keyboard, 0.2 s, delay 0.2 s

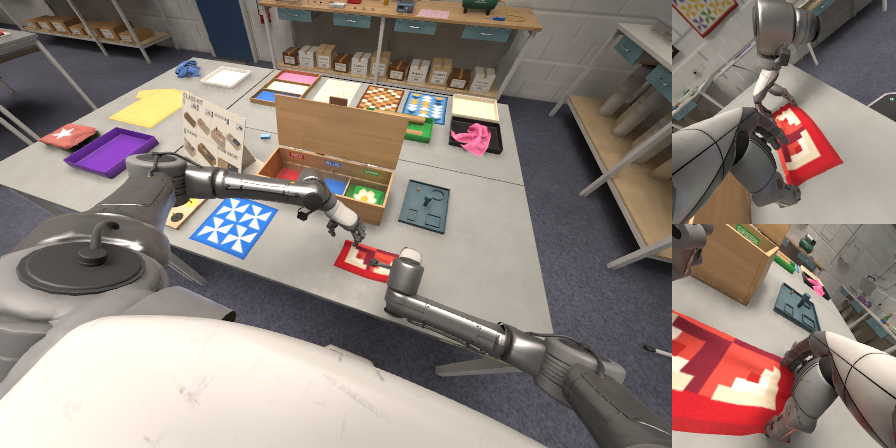R 222 727 324, 2 100 3, 55 -3 83, 81, tips 10 0 133, 25 96 136, 7 97 136, -11 96 131. L 27 655 406, 0 100 0, -94 0 35, 65, tips 12 -11 134, 25 -91 135, 7 -91 135, -11 -92 131. Base. Head 20 54. Camera 742, 0 82 58, 100 0 0

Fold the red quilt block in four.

R> d2 w2 x77 thumb 3 14 -7 index -1 -12 -3 middle -1 -9 -2 ring 0 -5 0
